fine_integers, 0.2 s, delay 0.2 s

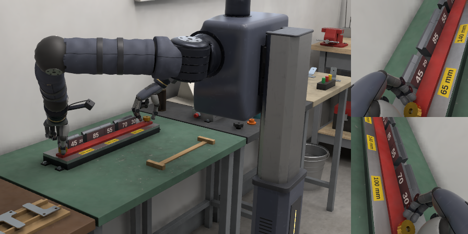R 540 -227 61, 0 0 -100, 68 73 0, 35, tips 15 22 124, 24 72 125, 6 71 125, -10 40 66, -21 39 60. L 564 200 60, 0 0 -100, -74 67 0, 35, tips 15 -22 124, 24 -71 125, 6 -72 126, -10 -41 65, -21 -39 59. Base. Camera -629 1330 689, 53 -79 -31, -83 -56 1
54026,-22723,6072,-11557,-29201,4,3478,1486,2169,12404,2407,7163,12517,608,7130,12475,-956,4014,6582,-2112,3883,5973,56380,20049,5988,12765,-28663,-34,3479,1455,-2178,12386,2391,-7123,12549,645,-7192,12557,-984,-4072,6533,-2104,-3861,5945,0,0,0

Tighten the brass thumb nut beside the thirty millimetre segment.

54008,-22789,6044,-5996,-30862,26,3521,1472,2176,12407,2406,7168,12514,606,7084,12471,-960,4007,6570,-2127,3922,5943,56426,19949,6006,17700,-25867,-40,3469,1450,-2113,12384,2395,-7041,12550,646,-7211,12562,-984,-3975,6627,-2130,-3901,5865,17,0,2
